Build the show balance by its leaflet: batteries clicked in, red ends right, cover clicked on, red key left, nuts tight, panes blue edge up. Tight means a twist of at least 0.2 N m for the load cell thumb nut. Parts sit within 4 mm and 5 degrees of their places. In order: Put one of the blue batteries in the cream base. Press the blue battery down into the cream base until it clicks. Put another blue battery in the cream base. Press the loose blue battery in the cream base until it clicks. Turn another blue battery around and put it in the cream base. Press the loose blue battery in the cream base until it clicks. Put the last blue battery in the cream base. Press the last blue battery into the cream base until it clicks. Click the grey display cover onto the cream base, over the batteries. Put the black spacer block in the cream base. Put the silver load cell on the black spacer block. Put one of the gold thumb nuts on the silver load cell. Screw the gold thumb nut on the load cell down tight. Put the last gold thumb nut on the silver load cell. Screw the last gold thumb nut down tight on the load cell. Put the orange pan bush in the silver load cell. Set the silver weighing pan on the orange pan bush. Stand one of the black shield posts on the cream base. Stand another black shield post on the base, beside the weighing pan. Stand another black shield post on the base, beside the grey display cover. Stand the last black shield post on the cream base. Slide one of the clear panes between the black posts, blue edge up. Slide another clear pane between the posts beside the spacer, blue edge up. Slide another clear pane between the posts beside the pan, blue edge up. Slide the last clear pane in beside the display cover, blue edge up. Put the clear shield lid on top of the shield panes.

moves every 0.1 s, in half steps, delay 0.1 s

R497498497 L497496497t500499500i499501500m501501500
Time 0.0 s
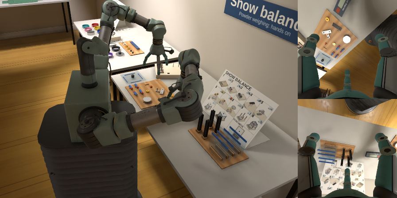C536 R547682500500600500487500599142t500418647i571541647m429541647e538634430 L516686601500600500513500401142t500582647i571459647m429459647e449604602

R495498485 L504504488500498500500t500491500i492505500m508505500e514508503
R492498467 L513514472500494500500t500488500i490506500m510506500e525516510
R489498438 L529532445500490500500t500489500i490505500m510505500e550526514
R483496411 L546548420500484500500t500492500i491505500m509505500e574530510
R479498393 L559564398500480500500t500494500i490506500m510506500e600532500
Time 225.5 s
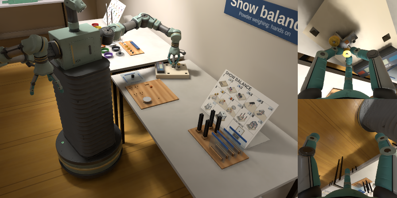C536 R375682527500600500576500565142t500418647i571541647m429541647e308644523 L554741720499600500487500401018t500516646i514489645m483496645e490661741

L498498501499530498500i484521486m528503485
L498498501499522498500
Li484523486m527501486
hold
Li485525486m527500486
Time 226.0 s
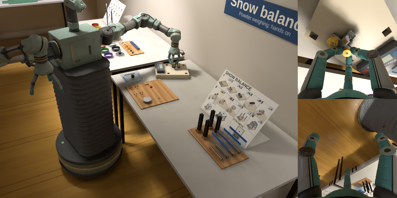C536 R375682527500600500576500565142t500418647i571541647m429541647e308644523 L554741720500600500473499404018t500516646i514488645m485496645e490661741

hold
Lt499478487i481527481m531502482
Lt499474484i476530476m535505477
L500498500500504500500t499473483i475530474m536506476
L500496500500512500500t499473483i475531474m535506476
L502496499500524500500t499473483i476531474
L502498499500530500500
L501498497500530500500
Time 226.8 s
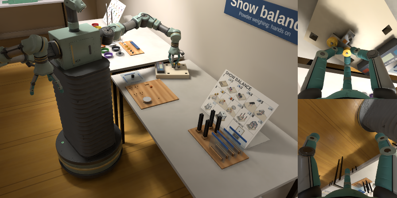C536 R375682527500600500576500565142t500418647i571541647m429541647e308644523 L554741720499600500466500406017t500516646i514489645m487493645e490661741

L501496497499522498500t499473483i477532474m532508477
L501496497499514498500
Lt499473483i477533474m532507478
hold
hold
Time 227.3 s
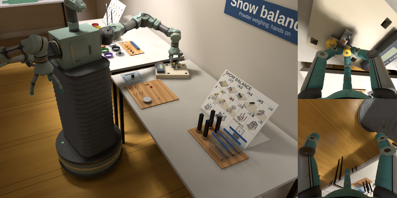C536 R375682528500600500576500565142t500418647i571541647m429541647e308644523 L553741721500600500456500410017t500517646i514488645m488493645e490660741

Lt500486493i484518488m516506491
Lt500501500i499500500m501500500
Lt500501500i501499500m499499500
Lt500502500i503499500m499498500
L499498498t500502499i504500500m500498499
hold
Lt500501500i504500501
Li505500501
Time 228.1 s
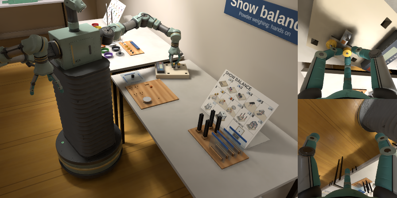C536 R375682528500600500576500565142t500418647i571541647m429541647e308644523 L554741721500600500455500411023t500521646i513486644m484492645e490660741

L499488498i506501501
L499470498
L492462490t500501500i507500501m499499500
L477464478500498500500i501500501
L454476455t500502500m497498501e482496515
L432488429500496500500i500501501m497498502e480494516
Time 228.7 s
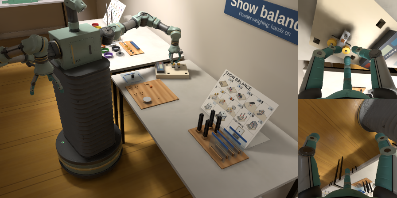C536 R375682528500600500576500565142t500418647i571541647m429541647e308644523 L552736718500600500455500411027t500522646i519486646m484491645e488658743

L415496410t500502501m497498502e480496516
L404500398498494501500m498498501
L398498394498494501500i501501500m498499500
L399500390498494501500
L402500386500494500500
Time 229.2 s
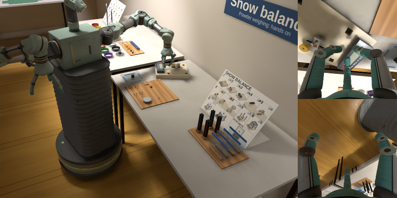C536 R375682527500600500576500565142t500418647i571541647m429541647e308644523 L534736698500600500458500409031t500524647i520488646m480488647e485657745

L405500383501494502500e536524475
L411502381499492503500
L419502376498492501500
L431504374498490501500
L441508377500490500500
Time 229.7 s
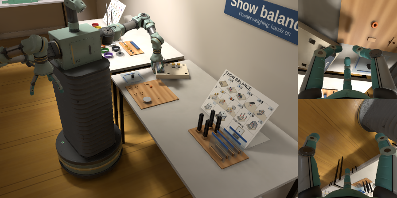C536 R375682527500600500576500565142t500418647i571541647m429541647e308644523 L515737672500600500463500407032t500524647i520488646m479488646e495664736

L454514395500492500500
L469522426500494500500
L481520458
L490514484
L496504495498500501500
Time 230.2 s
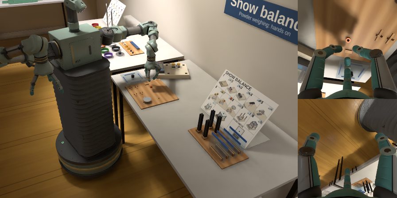C536 R375682527500600500576500565142t500418647i571541647m429541647e308644523 L507741654500600500468500405032t500524647i520488646m479488646e506671724

hold
hold
hold
L504516499
L507536495
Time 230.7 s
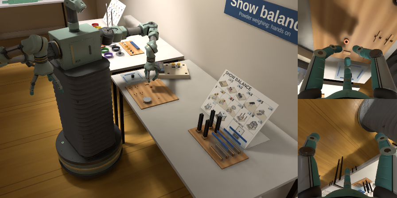C536 R375682527500600500576500565142t500418647i571541647m429541647e308644523 L507742654499600500468499405032t500524647i520488646m479488646e506672724

L511552494
L510556492
L507548495
L503536497
L500520500499500498500
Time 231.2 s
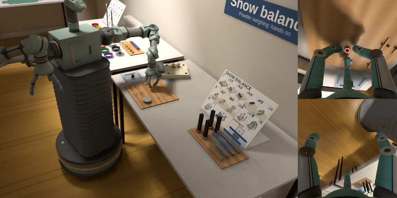C536 R375682527500600500576500565142t500418647i571541647m429541647e308644523 L509753653499600500468500405032t500524647i520488646m479488646e507675721

hold
hold
Lt500495500i497502500m503502500
Lt500488500i490506500m510506500
Lt500495500i497502500m504502500
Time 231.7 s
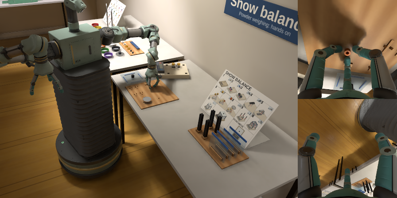C536 R375682527500600500576500565142t500418647i571541647m429541647e308644523 L509754653500600500468500405024t500519647i518490647m482490647e507676721

Lt500495498i494503498m506503498
Lt500496500i497502500m503502500
Lt500497499i497502499m503501499
Lt500495498i494504497m506504497
Lt500494496i492505495m508505495
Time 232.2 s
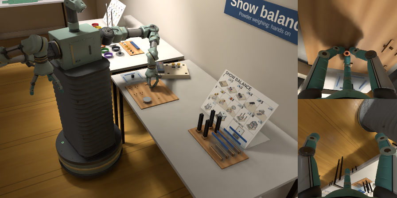C536 R375682527500600500576500565142t500418647i571541647m429541647e308644523 L509754653500600500468500405014t500514646i513492646m487492646e507676721

Lt500494497i493504496m507504496
hold
hold
L505488509
L515476518500496500500
L536466542500492500500
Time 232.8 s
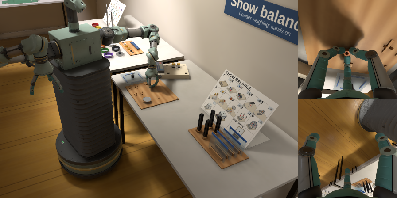C536 R375682527500600500576500565142t500418647i571541647m429541647e308644523 L510753653500600500468500405013t500514646i513493646m487493646e507675722

L556462567500488500500
L575460590500484500500
L583456602500482500500
L589454606500480500500
L590454608500480500500e462474543
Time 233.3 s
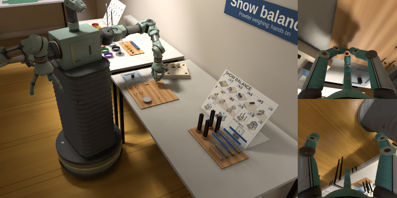C536 R375682528500600500576500565142t500418647i571541647m429541647e308644523 L524745669500600500477500403013t500514646i513493646m487493646e498665733

L590452608500480500500
L590452608500480500500
L588454609502480499500
L590454608502480499500
L586458603502480499500
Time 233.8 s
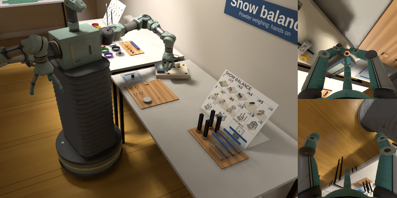C536 R375682528500600500576500565142t500418647i571541647m429541647e308644523 L544736692499600500492499400013t500514646i513493646m487493646e493661739

L579464597502482499500
L564478579500486500500
L546496558500490500500
L528514537502494499500m507502497
L516522520501496497500
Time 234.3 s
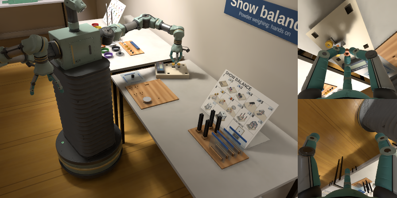C536 R375682528500600500576500565142t500418647i571541647m429541647e308644523 L558731710498600499504499400013t500514646i513493646m487493646e495662737

L505518509
hold
hold
hold
hold
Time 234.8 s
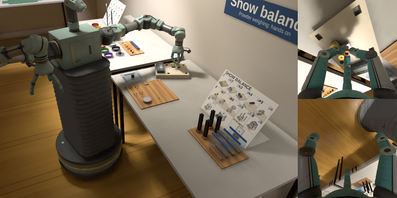C536 R375682528500600500576500565142t500418647i571541647m429541647e308644523 L560734712499600500505500400013t500513646i513492646m488492646e495663736

hold
L497498497503500501500
L494498496
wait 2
L496500501
L496506501
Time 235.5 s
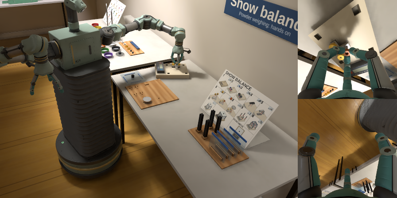C536 R375682528500600500576500565142t500418647i571541647m429541647e308644523 L560735711499600501505501400013t500513646i513492646m488492646e496663736

L498510501i492503496m506504497
L497510499
hold
hold
hold
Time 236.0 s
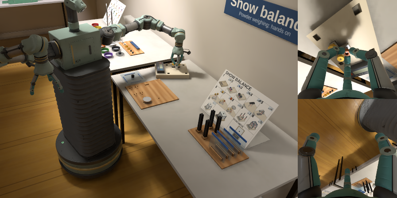C536 R375682528500600500576500565142t500418647i571541647m429541647e308644523 L560737711499600501505501400013t500513646i513492646m487493646e496663736

hold
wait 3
L496496499
hold
Li493505496m507502497
hold
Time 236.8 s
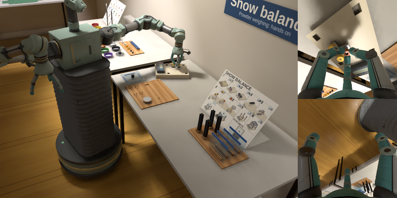C536 R375682528500600500576500565142t500418647i571541647m429541647e308644523 L560737711499600501505501400013t500513646i513492646m487493646e496663736

hold
L496508501
L496520501
L496524499
L497520499
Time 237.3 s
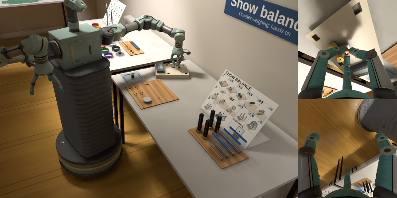C536 R375682528500600500576500565142t500418647i571541647m429541647e308644523 L559739711499600501505501400013t500513646i514492646m488492646e496663735

Lt500496498i491503496m506504497
L498504501
hold
hold
L496498499t500497499i493503497m505503498
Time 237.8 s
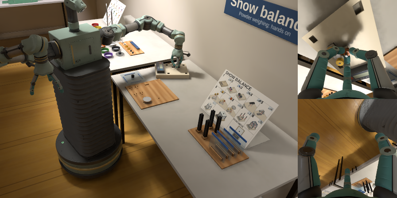C536 R375682528500600500576500565142t500418647i571541647m429541647e308644523 L559741711499600501505501400013t500513646i513492646m488492646e497664735

Lt500499499i498501499m502501499
Lt500501500i501500500m499500500
Lt500502500i502499500m498499500
Lt500503500i502498500m497498500
L498498501t500504500i502498500m497498500
hold
Lt500503500
L497494499t500505500i503498500m496498500
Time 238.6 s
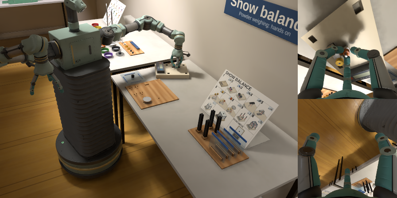C536 R375682528500600500576500565142t500418647i571541647m429541647e308644523 L559742711499600501505501400022t500518646i517490646m484490646e497664735

L495484493t500514501i511494501m488494501
L493476481t500521501i518490501m481490501
L485478452502502499500t500521501i519490501m481490501
L474486420i513493500
L466494387500504500500
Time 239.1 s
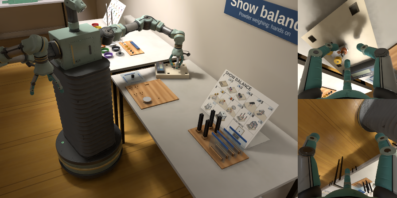C536 R375682528500600500576500565142t500418647i571541647m429541647e308644523 L558739706499600501504501400065t500541647i535480647m466480647e497664735

L459498368499506498500
L452500360497506499500
L443498359498506501500m499499500
L434498362498504501500
L426498365500504500500
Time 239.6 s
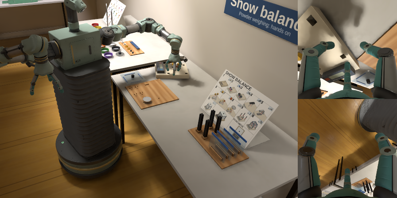C536 R375682527500600500576500565142t500418647i571541647m429541647e308644523 L549739678499600501501501400073t500545647i539478647m462478647e503668728

L421498369500504500500
L416498373500504500500e540532435
L412498374498504501500e540528428
L409498377497504499500
L406498379498504501500
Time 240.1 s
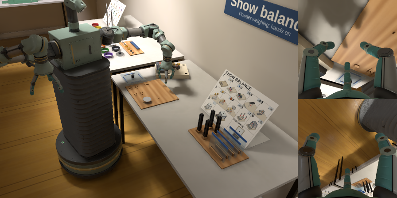C536 R375682527500600500576500565142t500418647i571541647m429541647e308644523 L532739650499600501498501400073t500545647i539478647m461478647e511675714

L404498381500504500500
L403498382500504500500
L403500384
L406500387498504501500
L412498396
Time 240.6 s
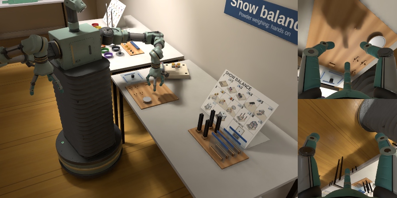C536 R375682527500600500576500565142t500418647i571541647m429541647e308644523 L512739624500600501495501400073t500545647i539478647m461478647e518683691

L430498417
L449498442500502500500
L471498468
hold
hold
